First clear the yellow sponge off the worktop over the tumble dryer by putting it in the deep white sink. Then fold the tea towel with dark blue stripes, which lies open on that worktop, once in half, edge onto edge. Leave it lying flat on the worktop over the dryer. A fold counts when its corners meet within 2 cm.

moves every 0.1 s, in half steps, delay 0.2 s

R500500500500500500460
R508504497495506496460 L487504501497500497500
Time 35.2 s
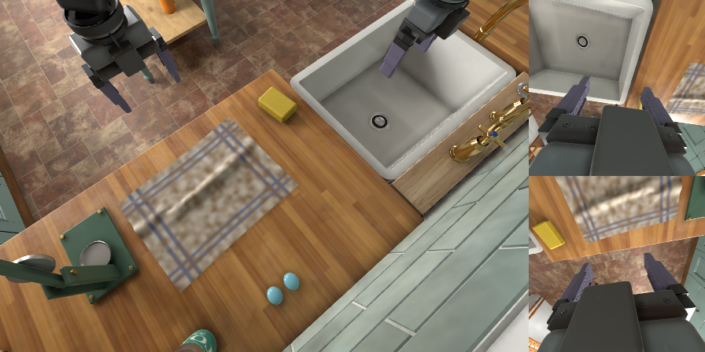C571 R441597327500600500421500439094e381493352 L567607352500600500421500439094e545574437

R518510492488512487460 L464508505491498494500
R523514490483516482500 L448512507489496491500
R526516489482520480460 L443512507487496490500
R529514488480520479466 L444512505487496490500
R528514490482520480500 L443514507487496488500
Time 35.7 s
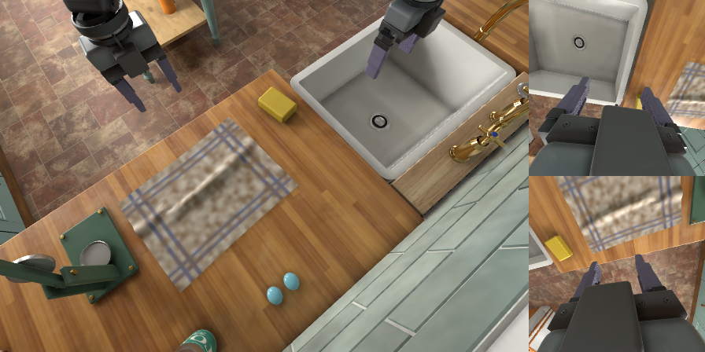C571 R445599325509599490415503447057e377499354 L558609353506600493422500438094e543579441

R527514487483520478500 L441514508487496488500
R528512485483518478500 L437514507487494490500
R528514490483518478500 L433514510487494490500
R527514487482520480500 L430514508487494490500
R527514487482522480500 L422518511489494491500
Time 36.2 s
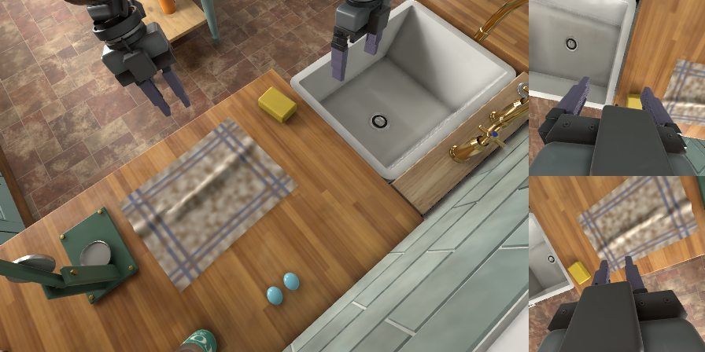C571 R453602322526592471408514462030e367523364 L542613355516597481425500434094e542585451

R525512486484520481500 L416522511490492492500
R522512488486520481500 L415530513493492495500
R522510488487518484500 L413538512496492498500
R521510491488516487500 L419542513498494499500
R516508492490514492500 L430544513502496501500
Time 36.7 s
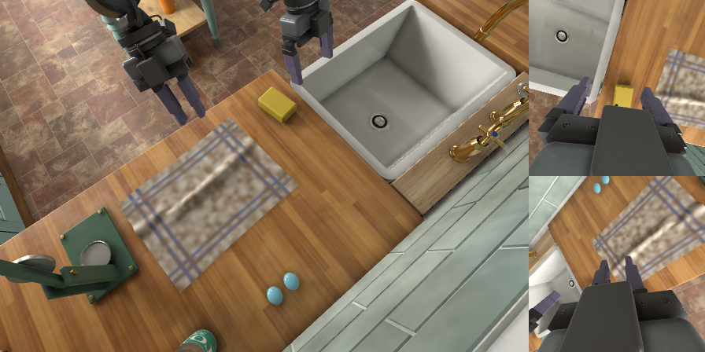C571 R460606318534581452406526478030e364542375 L519619358525593474430499429094e544585452

R513508495493510495500 L443540512504496502500
R509504493495506496500 L460534508503498503500
R505502498496504498500 L479522504503500503500
L493510501
hold
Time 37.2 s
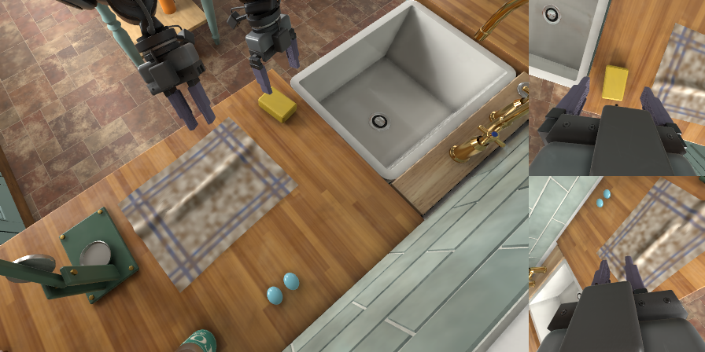C571 R464608316533575443406531486030e366551380 L504630361525594477433500426094e537585450

hold
hold
R500504500 L500504500
R500516500e500510496 L500514500e502516501
R500530500e500526496 L500530500e503532499
R500542500e500540500 L501542503e500540500
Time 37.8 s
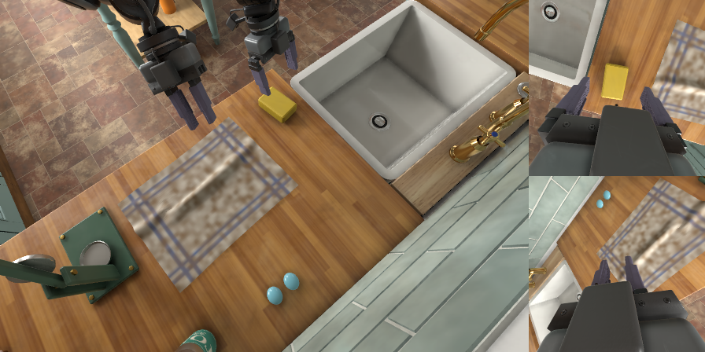C571 R464608317533575443406530486030e366551381 L503631361525594477433500426094e535586450

R502552501e500546504 L500550500e497540501
R500548500e501544503 L500548500e499540502
R500540500e500540500 L500540500e500540500
R500536500e500538500 L500536500e503540499
R500540500e500540500 L500540500e501540498
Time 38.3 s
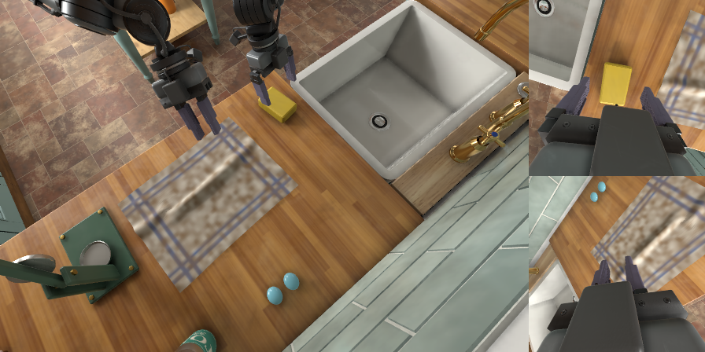C571 R464620317533575443406530486030e366561381 L503642361525594477433500426094e535596451

R500542500e500540500 L502542501e500540500
R500540500e500540500 L500540500e500540500
R500538500e500538500 L500536500e503538499
R500536500e500538500 L500536500e503538499
R500530500e499534497 L500530500e503538497
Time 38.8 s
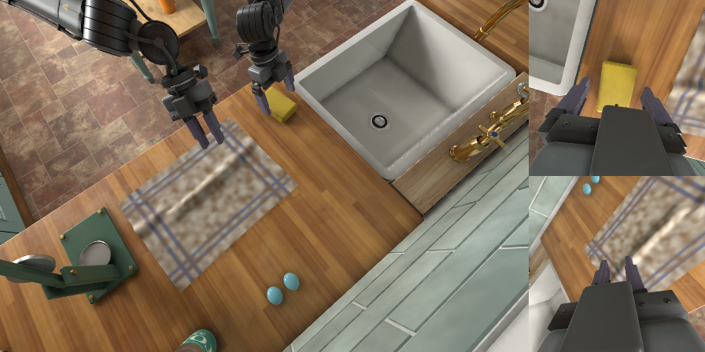C571 R464631317533575443406530486030e366573381 L503654361525594477433500426094e535607451

R500516500e498522495 L500516500e503528497
hold
hold
hold
hold
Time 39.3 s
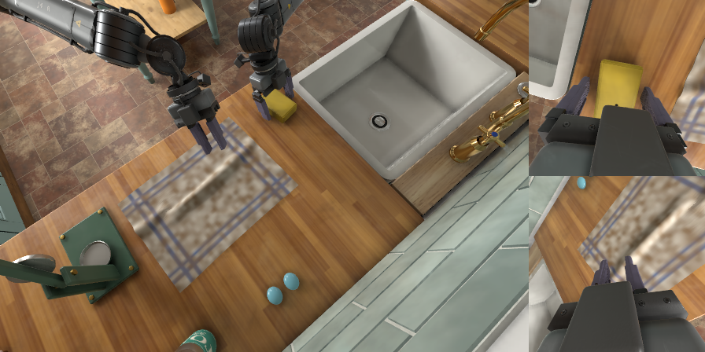C571 R464637317533575443406530486030e366580380 L503659361525594477433500426094e536615450

L500502500500500500460
L500500500500500500460
L500500500500500500460
hold
L500500500500500500460
L500500500500500500473
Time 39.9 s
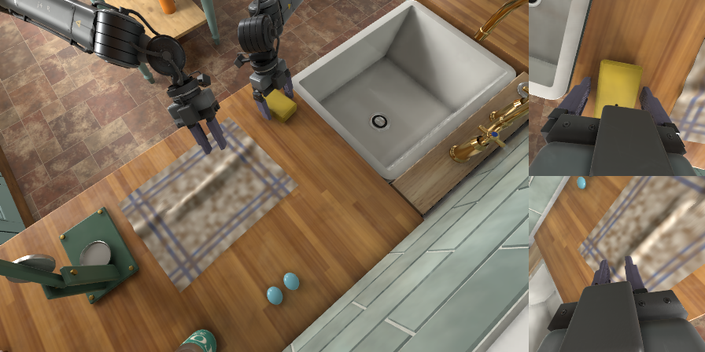C571 R464637317533575443406530486030e366580380 L503660361525594477433500426083e536615450

hold
L500502500
hold
R507504499500502500500 L502482501
R517510496498508499500 L508450501498500499500
R527514492494512498500 L534434501495500496500
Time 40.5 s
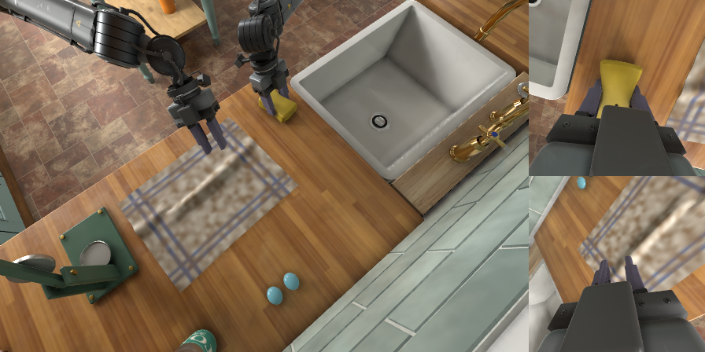C571 R464637317533575443406530486030e366580380 L503659361525594477433500426051e536615450

R534516490494514498500 L566438503490500492500
R538516492494514498500 L588458506487498488500
R542514491494512498500 L601478507487498488500
R541514491496512498500 L607494509487500490500
R541510489498512499500 L607498509489502491500
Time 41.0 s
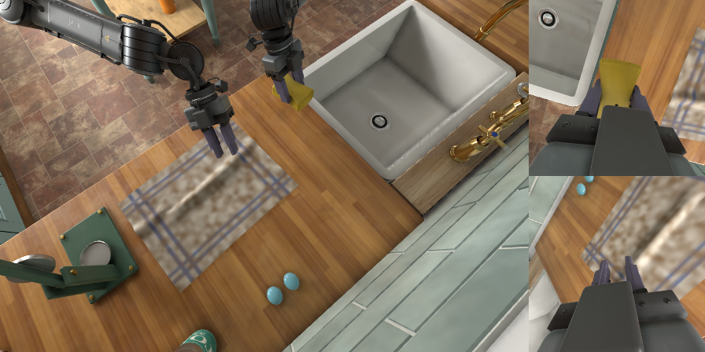C571 R471641315528572437405531494030e373590380 L516645362530591471433498426051e548613451

R543508489498510499500 L607500509490500492500
R543504489498508499500 L605498508490500492500
R541502489500508500500 L605500508490500492500
R541504491504510502500 L607500509491500494500
R538502492506510500500 L602510509495500496500
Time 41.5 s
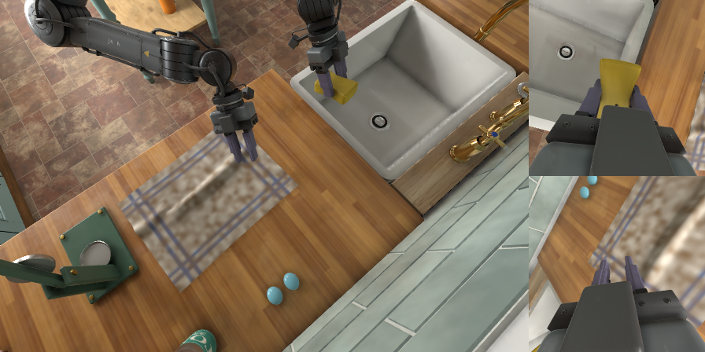C571 R483644312522571433405532503030e385599376 L545644364537584461432496426051e565613464

R535502495506510500500 L597526511497500497500
R528504494508510501500 L579552508
R525504493510510502500 L556576506
R522504494514514502500 L531594504502500501500
R522506494517516500500 L510604502503500503500
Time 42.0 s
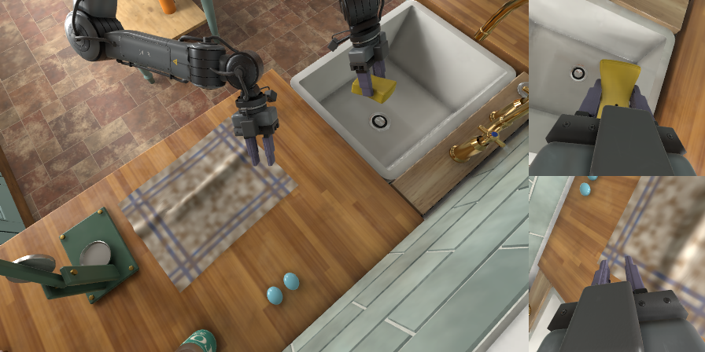C571 R493645309515575435406531514030e400608375 L572650367540581458432495427051e566617478

R522510494522518498500 L500606500505500504500
R521510491524520499500 L496604500507500505500
R523510490527520498500 L497598501509500506500e476506479
R526508489527520498500 L497594503508500507500e477502476
R529510488527520498500 L497586501508500507500e477500471
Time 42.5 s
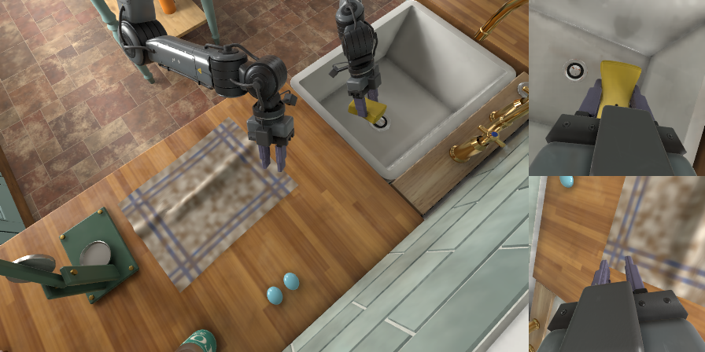C571 R499647308506586449410526534030e422618383 L576678367538584461432496427051e558620478

R529510486527522498500 L497582503510500508500
R529508486529522497500 L497576501510500508500
R534506486529522497500 L499574502508500507500
R534508486527520498500 L499572502509502506500
R535506484527520498500 L499568502510502506500
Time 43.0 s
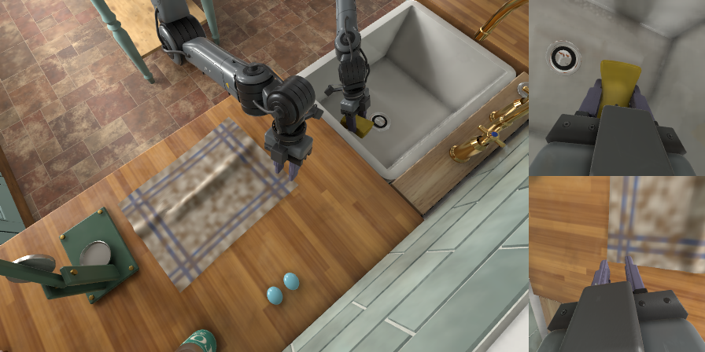C571 R507649304500596473420516557030e446617382 L576702368532590469433498426051e552620469

R532504485525520497500 L497560501508500507500
R529502488522516498500 L497550501506500507500
R517504494513510499500 L498534504505500504500
R506502496504504500500 L499514502
L498504504502500501500
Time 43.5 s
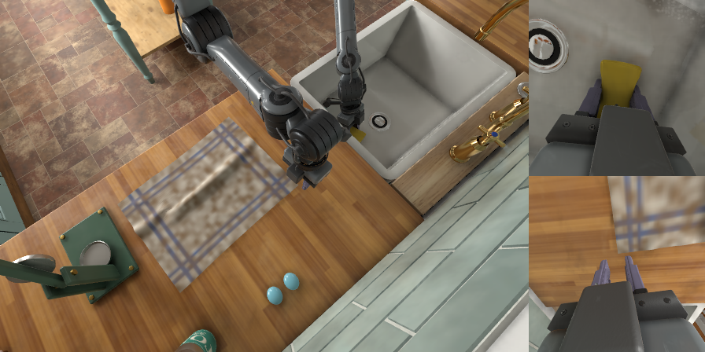C571 R516651300500600498432501573030e463607374 L575720368526593475432499427051e548614453

L498502504
L499500502500500500527
hold
R499500502
hold
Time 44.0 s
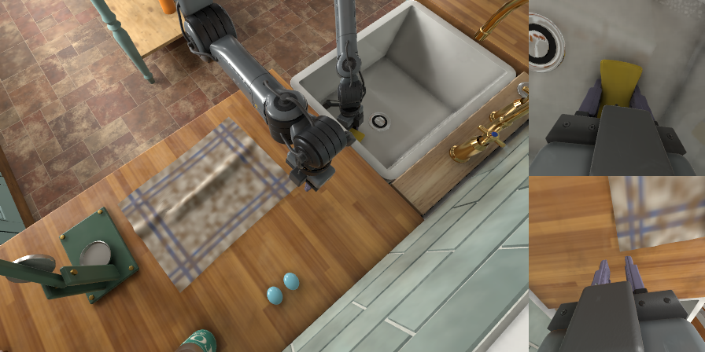C571 R517651300500600500433500574030e464606373 L575721368525594476432500427051e547613450

hold
hold
hold
L501482498
L501450498
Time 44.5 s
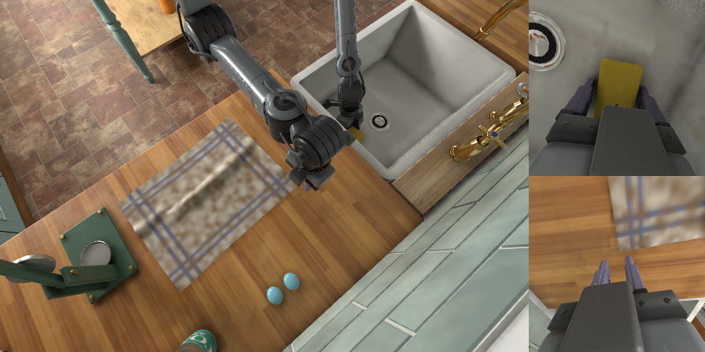C571 R517651300500600500433500574030e464606373 L575722369525594476432500426078e547613451

L501428503502494501500
L501418503500484504500
L500420500500474506500
L500430500501468509500
L498442499501464509500
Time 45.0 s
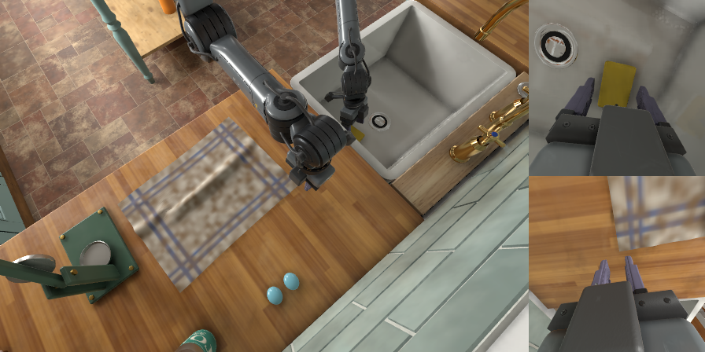C571 R517651300500600500433500574030e464606373 L575707369525594478436499423078e549618462

L498448499501464509500
L499452502501466509500
L499454502501466509500
L497456501501466509500
L498456499501466509500
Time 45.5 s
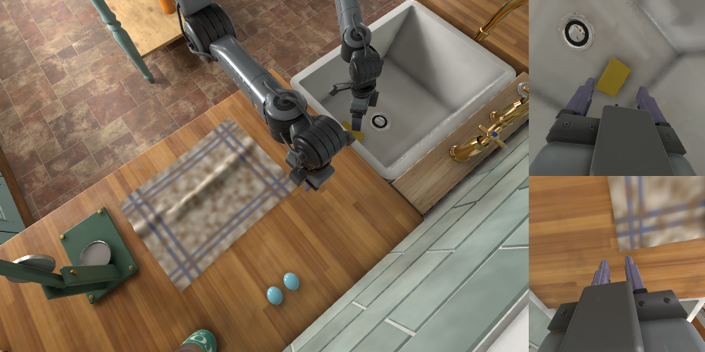C571 R517651300500600500433500574030e464606373 L575691369523596486464495407078e546619464

L499458497501466509500
L500458496501464509500
L499458493501466509500
L499460493501466509500
L497460490501466507500
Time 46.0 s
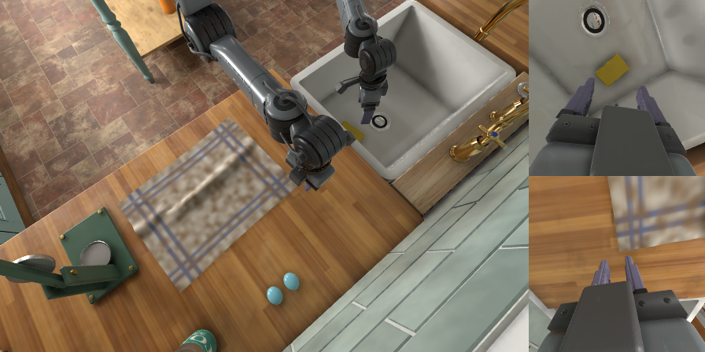C571 R517651300500600500433500574030e464606373 L575679369518598493498493400078e545618460

L496458488501466507500
L498460484501466509500
L499460482501466509500
L496458477501466509500
L496458472499466508500
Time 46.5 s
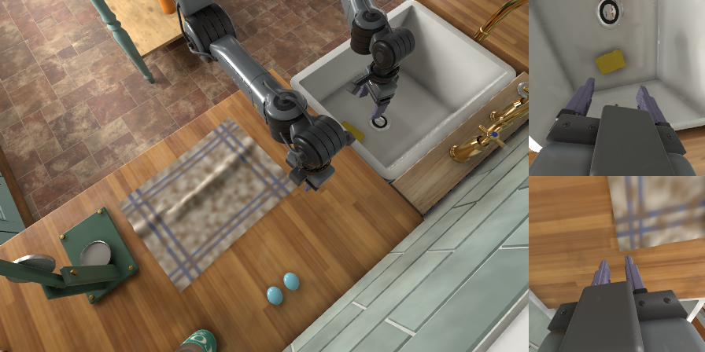C571 R517651300500600500433500574030e464606373 L574668366511599498531495405078e546615453

L496458466499466508500
L496456457501466509500
L497462454501472507500
L497470455500484504500
L498482469499492502500
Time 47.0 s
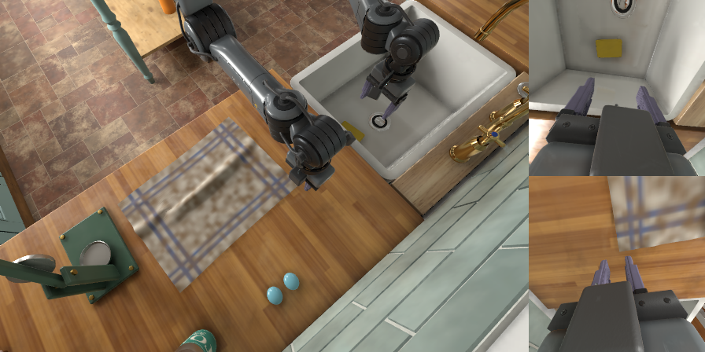C571 R517651300500600500433500574030e464606373 L573656357502600500560499420078e546607441

hold
L501500498
L502500501500500500500
hold
L500500500 B500498500
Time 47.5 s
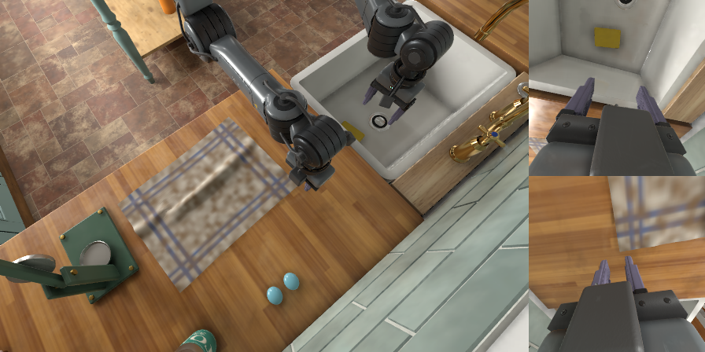C571 R517651300500600500433500574030e464606373 L572652350500600501567500426078e546600434

B501490500
B501480500
B502469500
B502459500
B503451501
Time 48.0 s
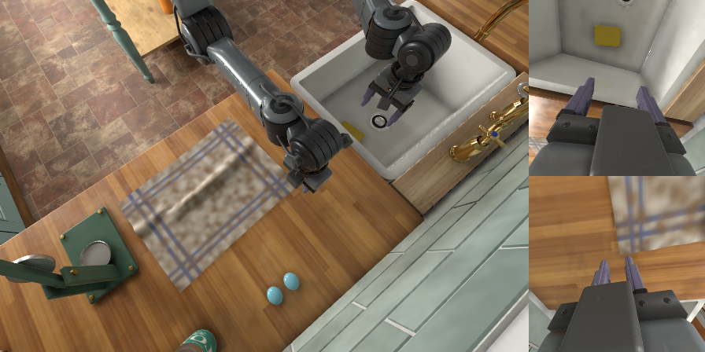C571 R515651298500600500433500574030e461606370 L570652348500600501567500426078e542600431

B503445501
B503440500
B504436500
B504434501
B504434501
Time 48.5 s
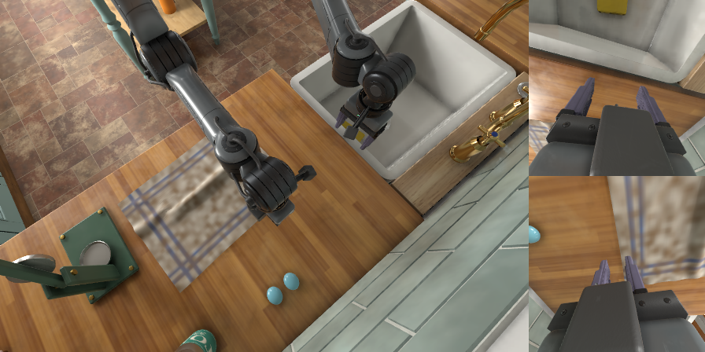C571 R493651279500600500433500574030e440606352 L549651330500600501567500426078e521600413

B504437500
B503441500
B503445500
B503452501
B502460501
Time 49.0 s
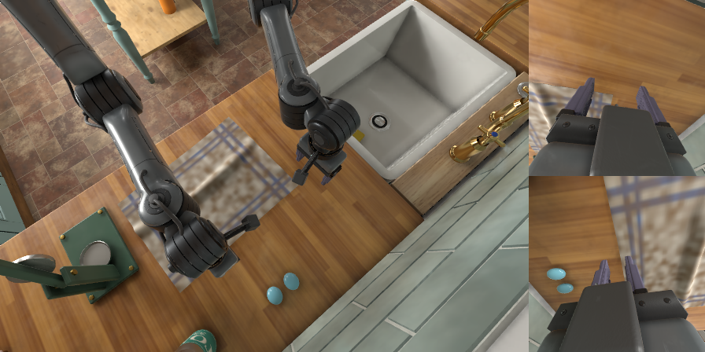C571 R466651256500600500433500574030e414606329 L522651306500600501567500426078e495600390

B502469500
B501479500
B501490500
hold
hold
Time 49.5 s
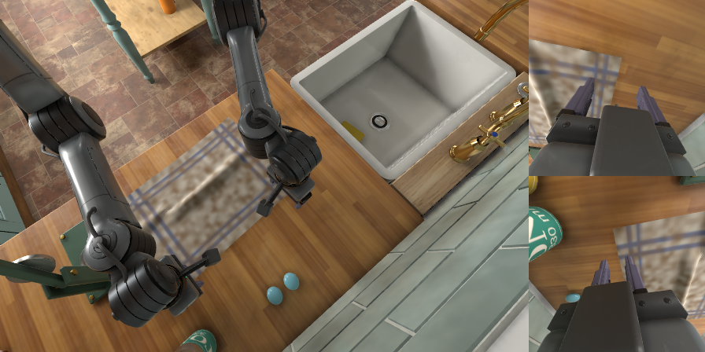C571 R451651242500600500433500574030e398606315 L506652293500600501567500426078e479600376

R502500501
hold
hold
hold
R500502500 L500502500500500500460
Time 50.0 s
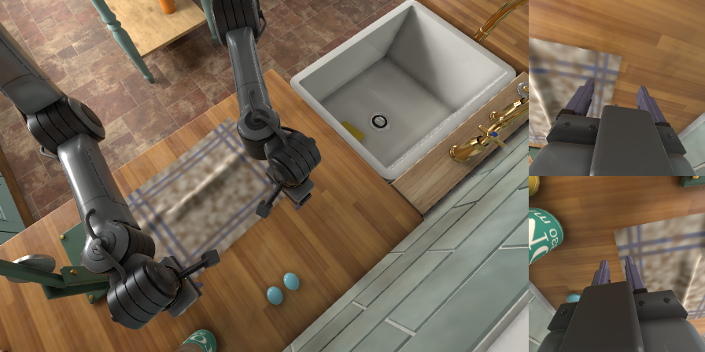C571 R451651242500600500433500574030e398606315 L506652293500600501567500426078e479600376

R497510501 L499510502500500500460
R495518502502500501500 L499518502502500501460
R495522502 L497522503501500503500
R496520500501500503500 L497520501501500503466
R495522502503502503500 L497520501
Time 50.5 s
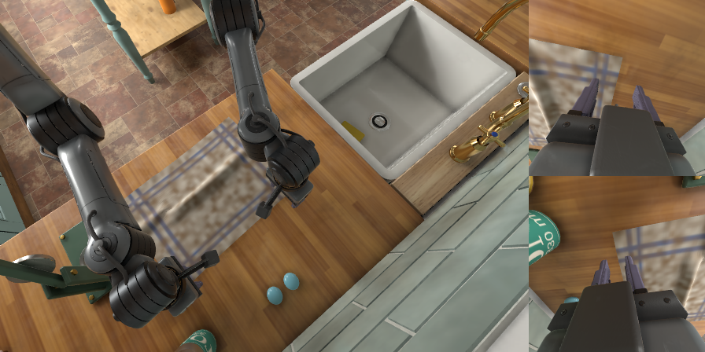C571 R450654242500600501433499574030e398606315 L506654293500600501567501426057e478600376

R497522501 L497522501501502503500
R497522501502500501500 L499522502
R497522501 L501520503502500501500
R500520500 L500520500
R500518500 L501518498
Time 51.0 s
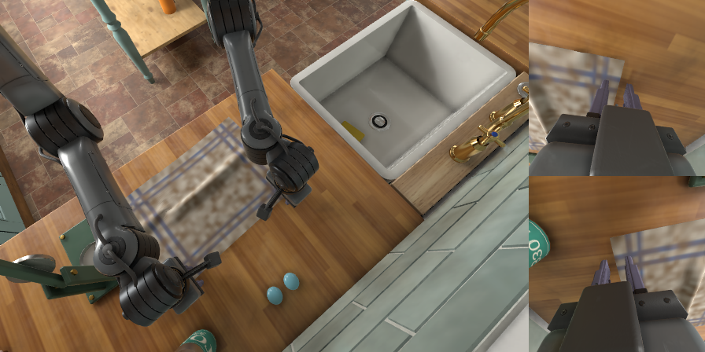C571 R449660243498600503433496574030e397606314 L506660293498600502567503425030e477600375

R500510500 L500510500
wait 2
R499508502500500500470 L500508500500500500471
R499506502 L500506500
hold
R500504500 L500504500
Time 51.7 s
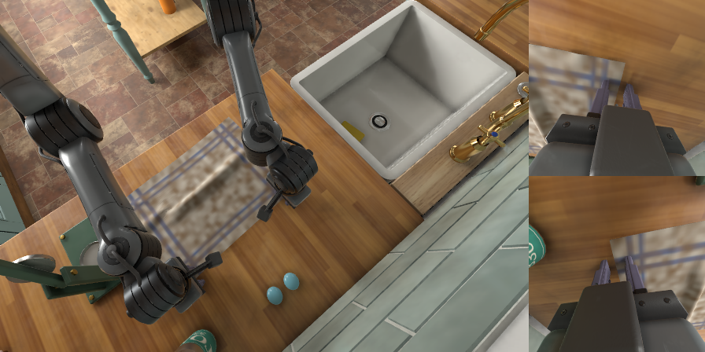C571 R449662242498600502433497574030e397606314 L506662293498600503567503426029e477599374

hold
hold
R497506503
hold
R497508503
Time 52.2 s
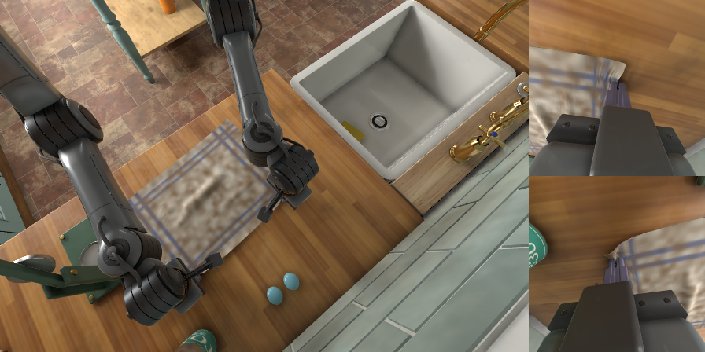C571 R450662242498600502433497574002e397606314 L506661293498600502567503426003e477599374

hold
hold
L498498504500500500527
L498492506
L500492504
L502488501
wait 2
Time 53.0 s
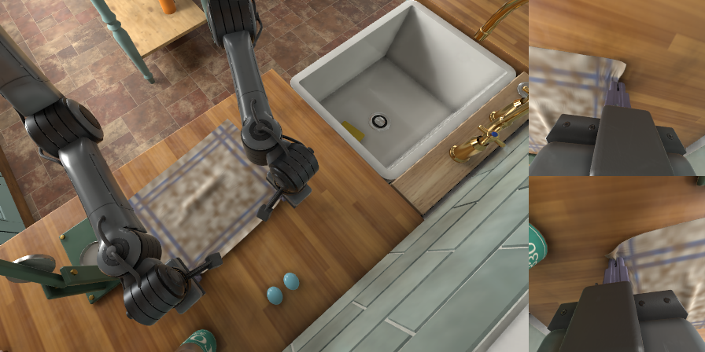C571 R450662242498600502433497574002e397606314 L506660293498600502567503426006e477600375

L499500502
hold
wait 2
L503510499502500501500
L503518497
L501520498
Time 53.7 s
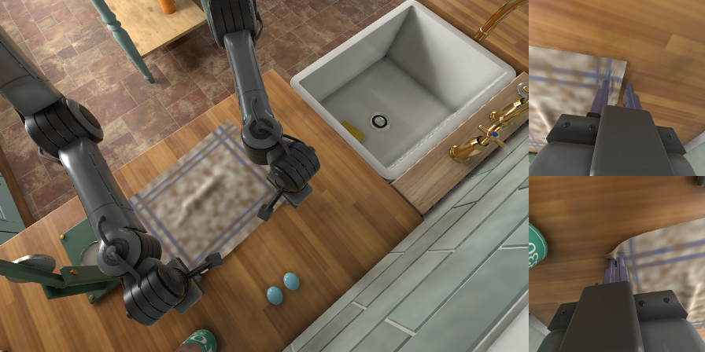C571 R450662242498600502433497574002e397606314 L506659293498600502567503426030e477600375

L497518501
L497512501
hold
hold
L497508501500500500471
hold
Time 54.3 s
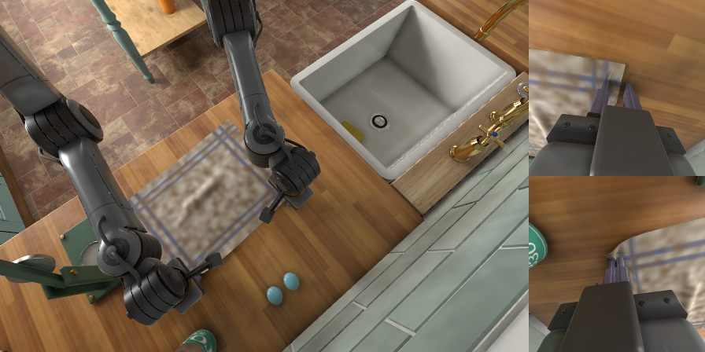C571 R450662242498600502433497574002e397606314 L507662292498600503567503426029e477598373

L497506501
hold
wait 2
L498508504
hold
hold
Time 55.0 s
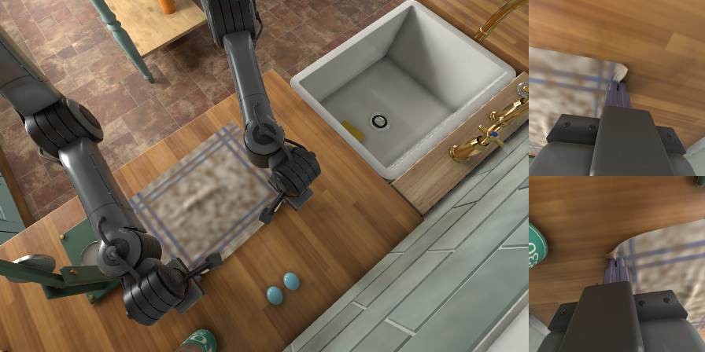C571 R450662242498600502433497574002e397606314 L507661292498600502567503426003e477598373

hold
R492484510494500498500 L494488510494502498500
R486458518490500494500 L486462518487502495500
R477440530485502490500 L477442530481502494500
R471430534480502485500 L471430534475504492500
R464434540476502484500 L462434541470506490500
R457444547474502483500 L454444548468506489500
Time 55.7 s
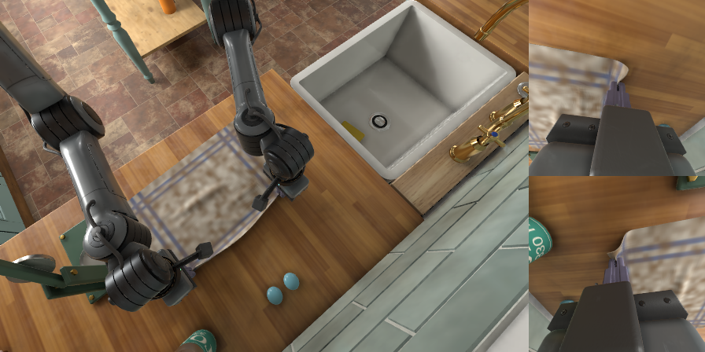C571 R447654245503600495434506575002e393612321 L504654295501600493566494425002e477606382

R453456552473500482500 L452454554468506489500
R452464554473500482500 L450462555468506489500
R451472556475502481500 L449472557468506489500
R448482559475502481500 L445480560468506489500
R445494562474502483500 L442492563468504489500
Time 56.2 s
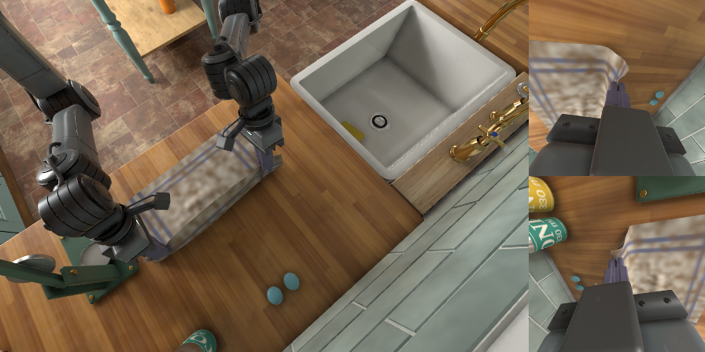C571 R435639258519594470438535570002e377624342 L492639308510593464560465428002e478620407

R443504561474502483500 L441504565470504490500
R444514559476502484500 L444516564471506491500
R445526560480502485500e376464592 L447528562475504492500e397496635
R449540557487500490500e378454571 L446540558483502495500e427482621
R454550550491500494500e414454569 L452550549488502497500e464478600
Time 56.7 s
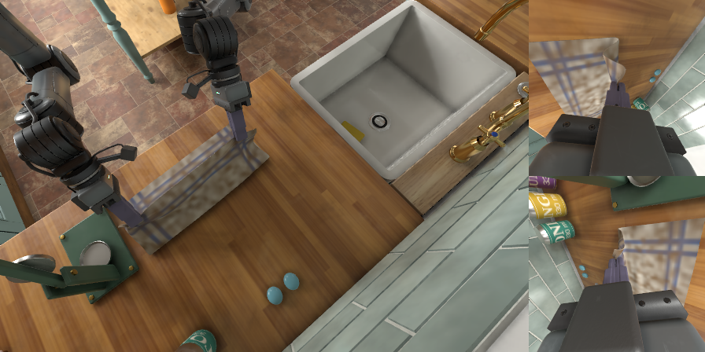C571 R420638275533580449447560560002e353625372 L477638325516577438552440439002e468626440

R466560542e445460560 L466560542e482478575
R472564536498500499500 L470566535498500499500e493482555
R478558521 L478558523
R487544510 L488544513
R497522503 L498524504
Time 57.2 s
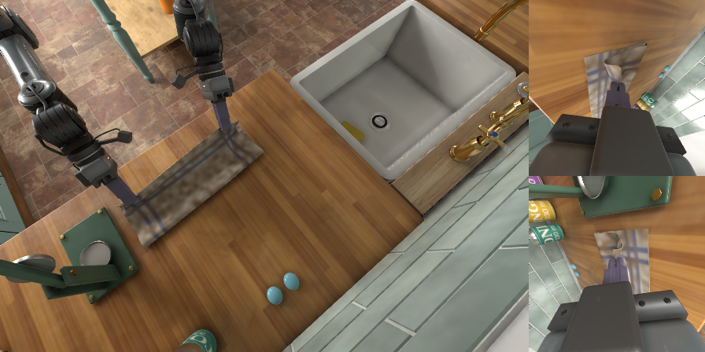C571 R409652288536574444450567556002e331613389 L465652339517570431550434444002e457621465

R500506500 L500508500
hold
hold
R500500500
R500500500500500500514 L500500500500500500514
hold
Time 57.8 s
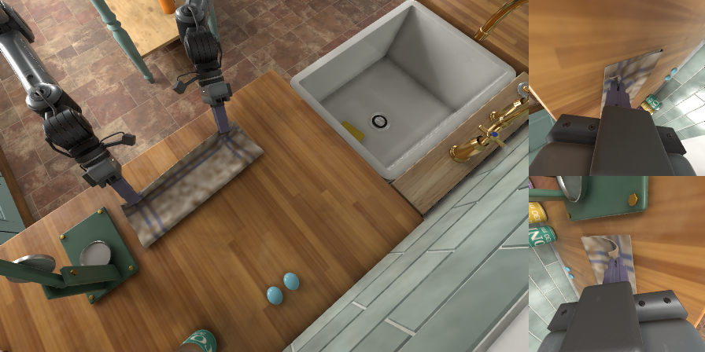C571 R407658290536574444450567556002e330612391 L464659341517570431550434444002e457620467

hold
hold
hold
hold
hold
hold
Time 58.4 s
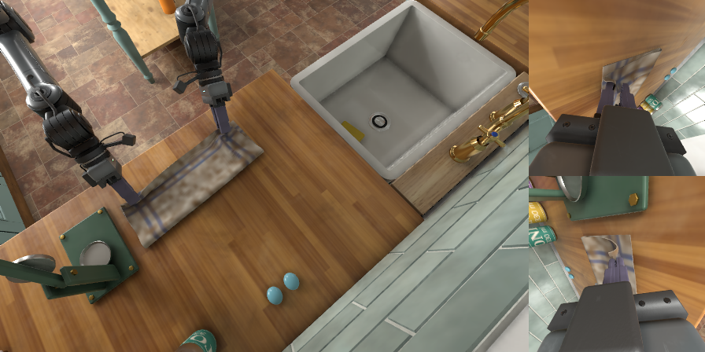C571 R407658290536574444450567556003e330612391 L464658341517570431550433444016e457620467

R498498504 L497500503
R488482514 L488488513
R480464522 L480472522
R497448503 L485454516499502502500
R521438474 L499438497
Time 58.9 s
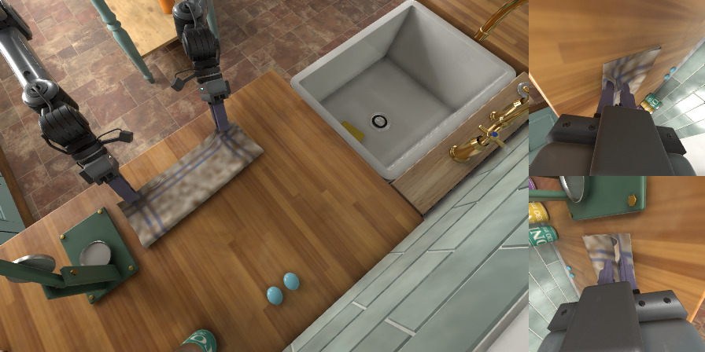C571 R406655292536574444450567556016e329611393 L462656342517570431549433444016e456619468

R543436453 L519432475497502501500e504512474
R545442447 L526440467497504503500e516516466
R542452455 L527450472e514516465
R533464466 L521458476499502502500e509514467
R516480481 L510476485
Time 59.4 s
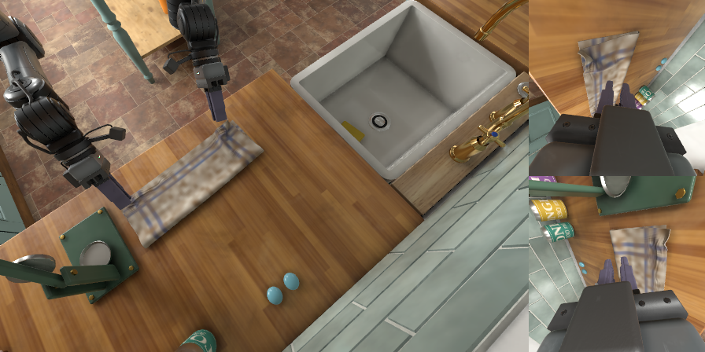C571 R413639283536574444450567555016e335617384 L465640339514569429549433444016e456621464

hold
R499500502
hold
R501500498500500500540 L500500500498500499540
R500500500500500500540 L500500500500500500540
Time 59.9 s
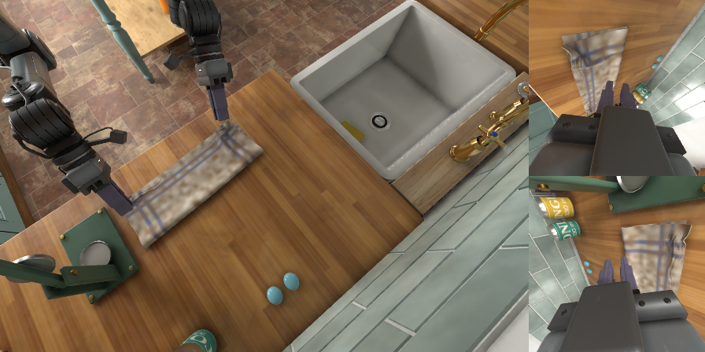C571 R416636280536574444450567556016e342621378 L466636337513569429549434444016e457623459

R499500502500500500540 L500500500500500500540
R500500500500500500540 L500500500500500500540
R500500500500500500540 L500502500500500500540
R500500500500500500540 L500500500500500500540
R500500500500500500540 L500500500500500500540
